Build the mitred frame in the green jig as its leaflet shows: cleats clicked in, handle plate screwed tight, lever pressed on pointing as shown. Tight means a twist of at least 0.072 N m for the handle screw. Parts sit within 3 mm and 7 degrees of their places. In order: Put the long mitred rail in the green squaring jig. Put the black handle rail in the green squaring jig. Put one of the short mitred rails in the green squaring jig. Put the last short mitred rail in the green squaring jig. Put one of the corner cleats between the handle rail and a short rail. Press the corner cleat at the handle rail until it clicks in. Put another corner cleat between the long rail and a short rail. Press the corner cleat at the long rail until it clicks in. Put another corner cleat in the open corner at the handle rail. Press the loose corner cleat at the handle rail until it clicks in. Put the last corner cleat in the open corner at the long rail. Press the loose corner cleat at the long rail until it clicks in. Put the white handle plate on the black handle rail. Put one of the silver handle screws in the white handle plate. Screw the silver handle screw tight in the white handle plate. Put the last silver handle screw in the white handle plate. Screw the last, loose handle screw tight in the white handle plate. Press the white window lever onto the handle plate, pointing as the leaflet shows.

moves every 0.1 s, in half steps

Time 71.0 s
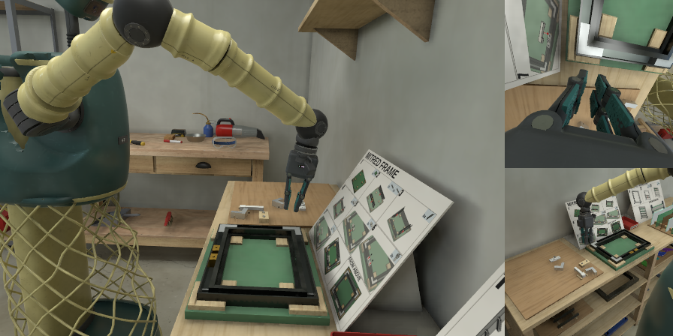C514 R532583474483599503403483515017e447470424

R492498619497546488527e516460565
R492500623497548486500e517456577
R492500623495548488522e518456589
R492500621495546488500e517456603
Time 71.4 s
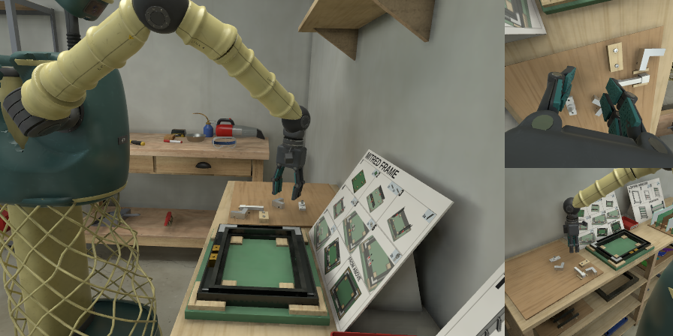C514 R530583504495600503416494553062e451461441

R492504615495542488508e515460609
R492516599495532492500e518478599
R495530581496522496500e521500581
R498532552e518512551
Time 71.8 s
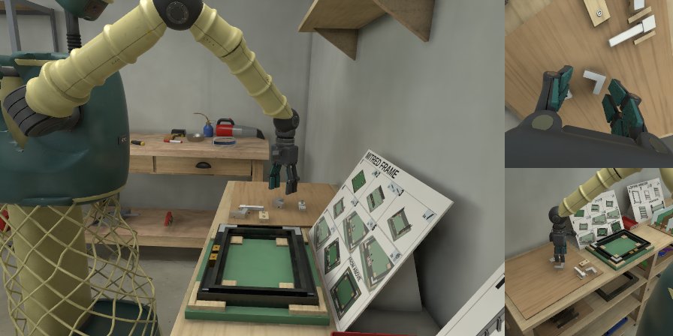C514 R529588524500600499429500570063e455456463

R500524528
R499510510502500498500
hold
R500500500
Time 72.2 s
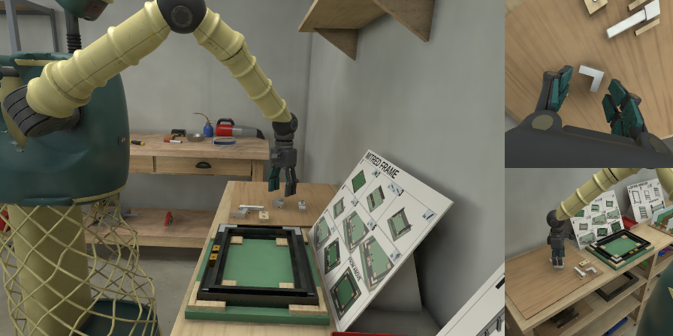C514 R529590527501600500429501571063e457457467

hold
R500500500
hold
hold
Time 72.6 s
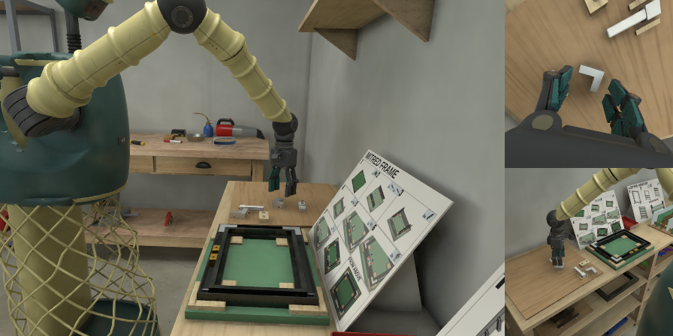C514 R529590527501600500429500571063e457457467

hold
R500510500
R500518500500502502500
R500528500
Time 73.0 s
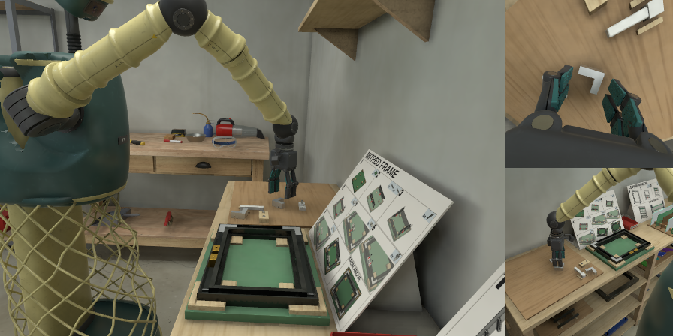C514 R529593527500600500430500571063e458459467

R500532500
R498528500
R498518502
R500508502
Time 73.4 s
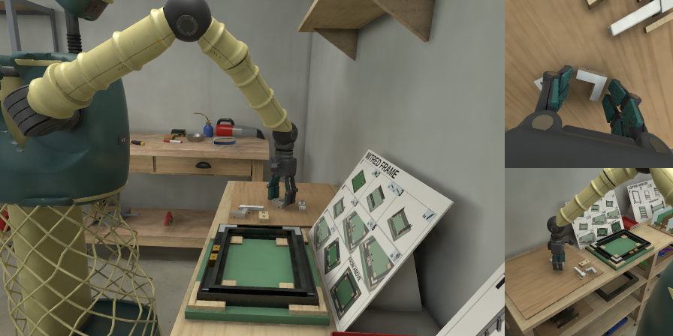C514 R529598527500600500430500571063e460462468

R500502500
hold
R500500500500500500475
hold
hold
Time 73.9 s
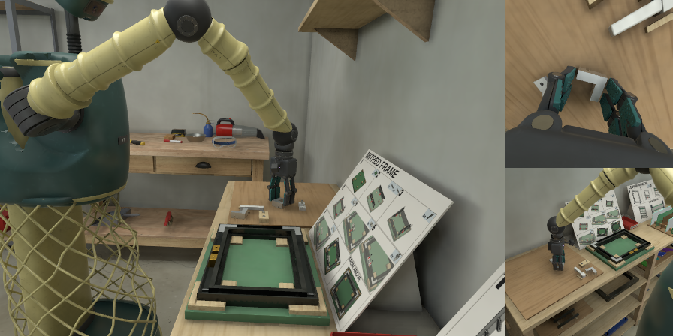C514 R529599526500600500430500571056e460462468

hold
hold
hold
R500486500
R498468496
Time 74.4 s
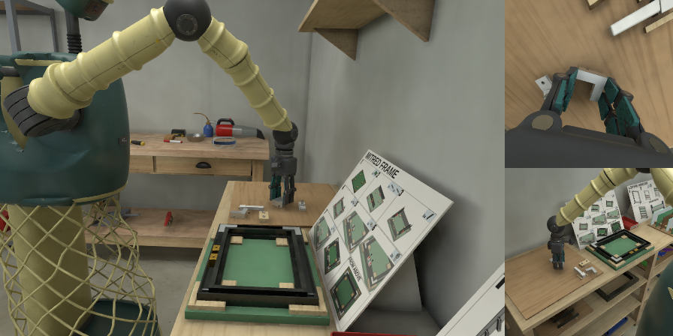C514 R529597526500600500430500571046e460461468

R492446483
R485430461500498500500e466458455
R476436432500494500500e458458429
R470452402500488500500e452466412
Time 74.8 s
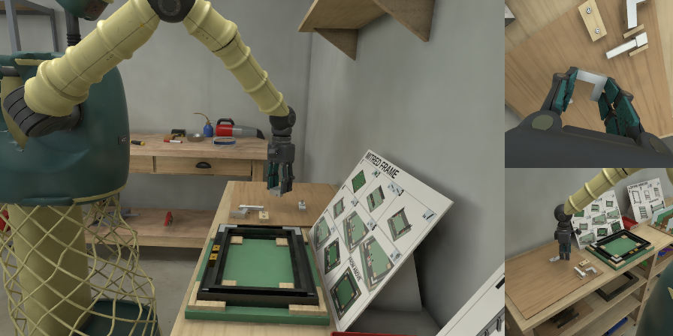C514 R525583515501600500427500569047e452452459

R466476388500484502500e454480406
R464492383500480502500e456492403
R464500383498478502500e454498404
R464500383498480500500e450500406
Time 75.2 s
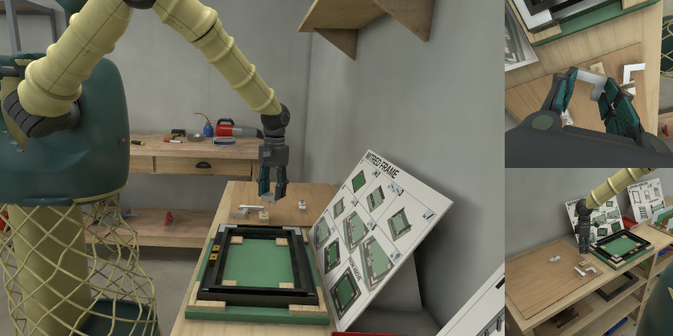C514 R517581489500600500418500557047e441449437

R462500381498480500500
R462498381500478500500
R460500381500478502500e436512405
R460500383498478502500e434516409
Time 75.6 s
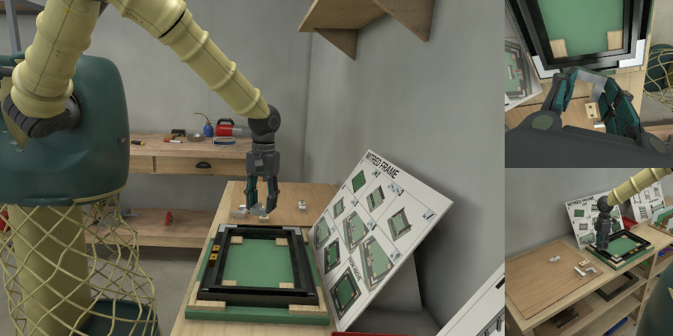C514 R508582463500600501410500543047e427451416

R460500381498478500500e430516414
R462500381498480500500e427518418
R462500383498480500500e427524422
R462502383498478500500
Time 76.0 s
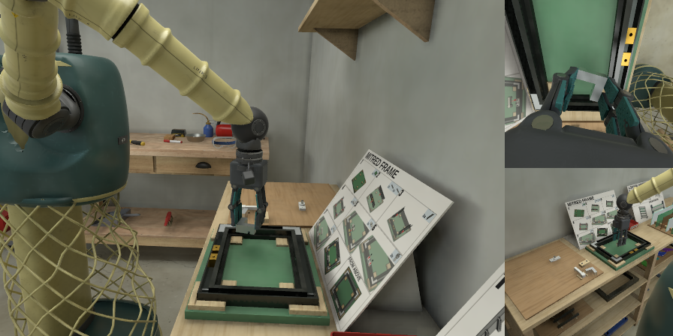C514 R500582440500600500404500529047e411455397

R464500383500478500500
R462500383498480502500e422532436
R462498387498480502500e423534440
R467500394498480500500e431534450
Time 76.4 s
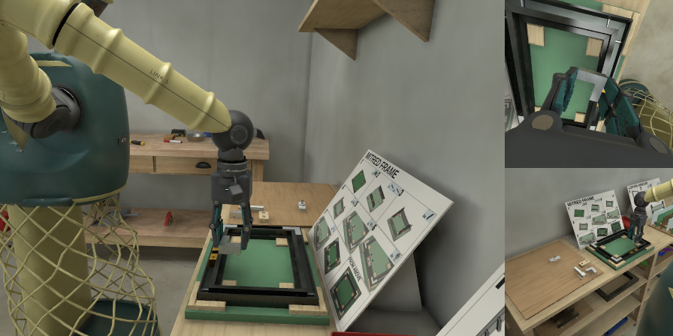C514 R491582411500600501401500511047e393463382

R472502412498484500500e444528461
R480506431498490500500e462522473
R483514445498494500500e472520480
R486524453498496500500e481522484
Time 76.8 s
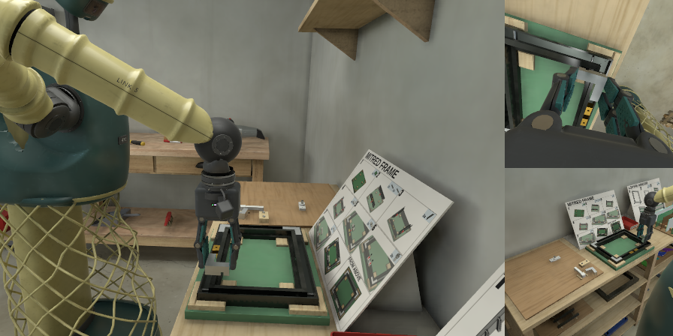C514 R486585396500600500400500504047e382469375

R489524465
R492520479
R497510492
hold
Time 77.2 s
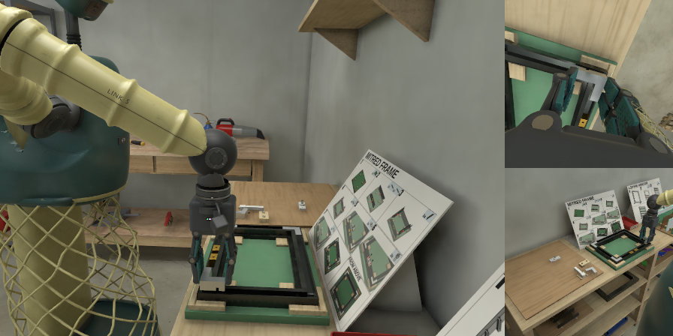C514 R484589392500600500400500503046e381472373

hold
hold
hold
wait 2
R500498504
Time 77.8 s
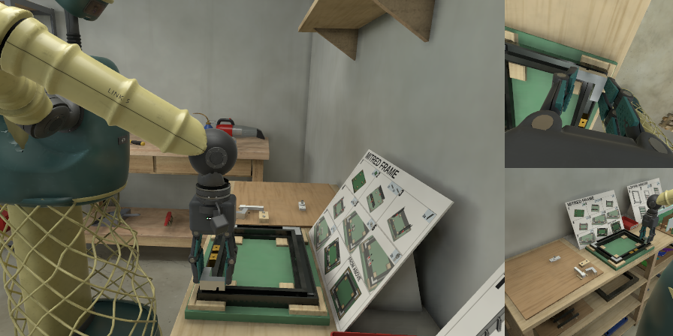C514 R484588392500600500400500503046e381472373

hold
hold
hold
R498500502
R498502502
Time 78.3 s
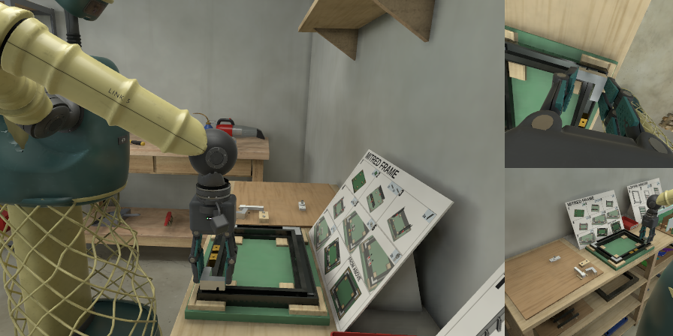C514 R484589392500600500400500503046e381472373

R498504502
R498506502500500502500
R498506502
R500506502500500500500
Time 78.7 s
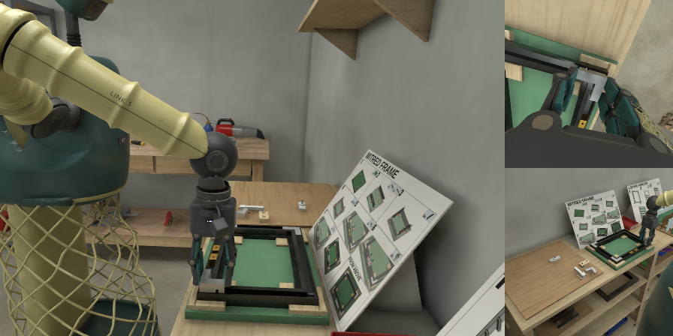C514 R484590392500600500400500503046e382472374

R500506502
R498510502
R500500502
hold
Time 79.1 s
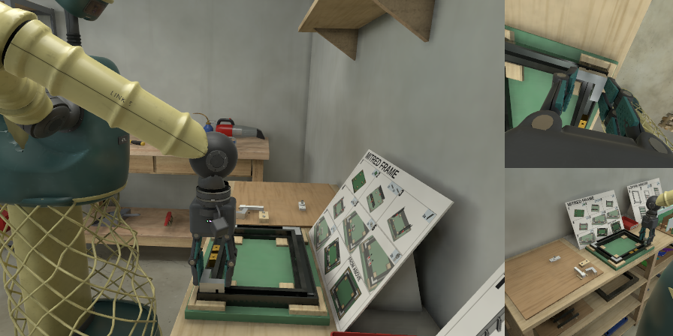C514 R484590392500600500400500503046e382472374

R500500500
hold
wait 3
R498496502
R498494500
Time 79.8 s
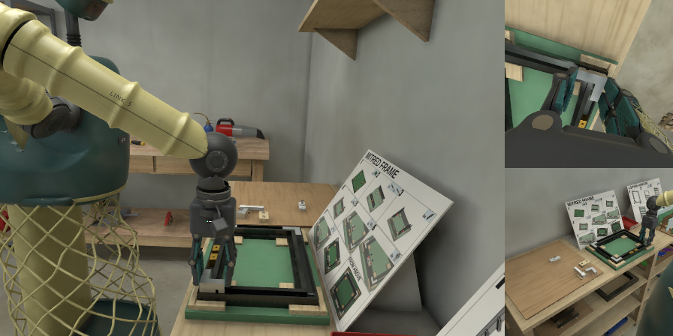C514 R484590392500600500400500503046e382472374

hold
R500500502
R500504502
R500506502
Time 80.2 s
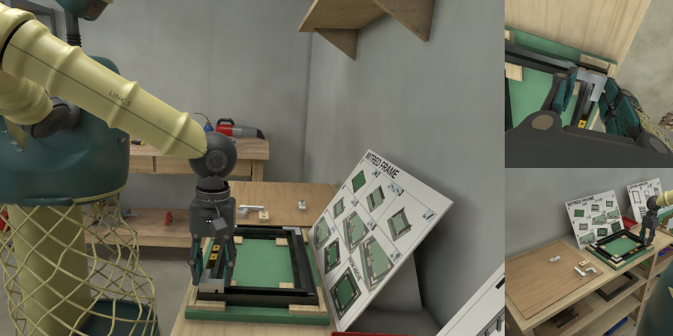C514 R484590392500600500400500503046e382472374

R500508500
R500510500
R500510502
R500510502
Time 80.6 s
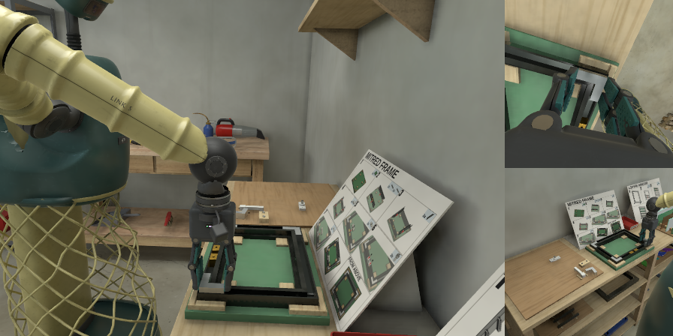C514 R484592392500600500400500503046e383472374

hold
hold
R498500502
hold
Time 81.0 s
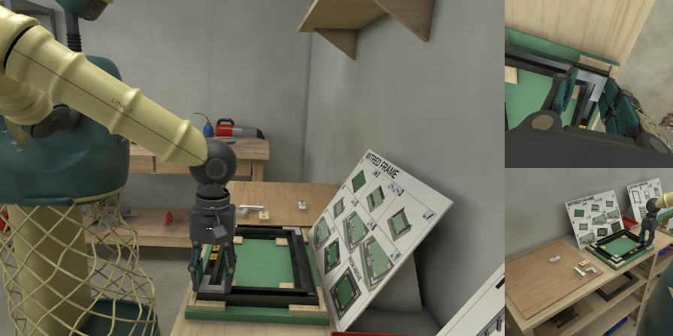C514 R484593392500600500400500503046e383473374

hold
hold
R500500502500500500515
R500500502500500500507
hold
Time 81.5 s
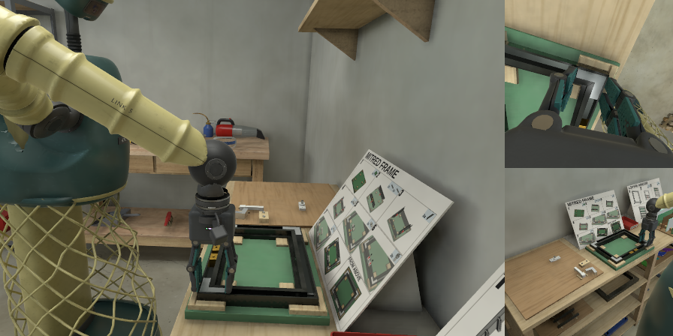C514 R484593392500600500400500503051e383473374

R500498500
hold
R500492502
R500484502500500500460
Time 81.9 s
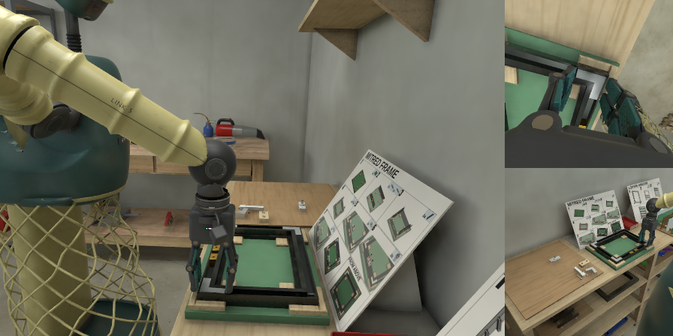C514 R484593392500600500400500503054e383472374

R496484504499500492460
R491492509498498482460e450510480
R489498509500498482482e454514482
Re477506492
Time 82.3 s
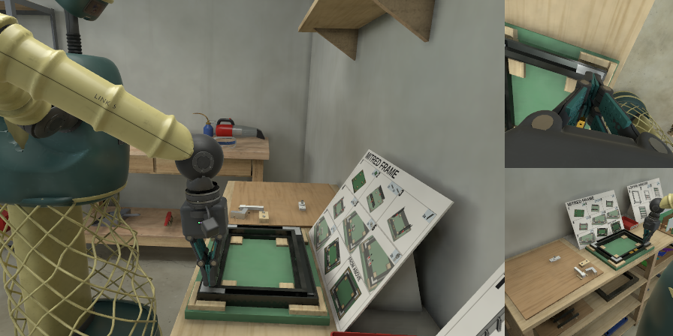C514 R482591393510600500401510502000e375473371

R500502502499500490500
R498508502498500482500
R494508503500500482500
R496510502
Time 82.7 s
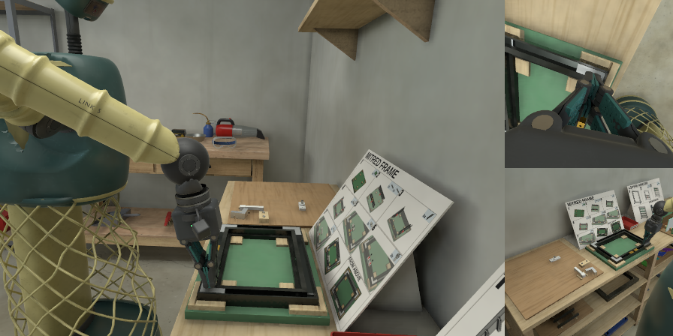C514 R482592393520598500402520502000e369476369

R502510502
R502508504e504506498
R500506502e502508498
Re502504500
